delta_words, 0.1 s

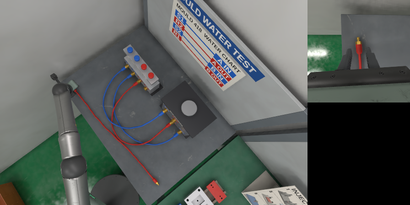R -475 1085 300, -19 94 30, 73 -7 68, 32. Camera 1137, 1 98 20, 100 -1 0

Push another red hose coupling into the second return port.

R down 3 away 1 tipaway 0
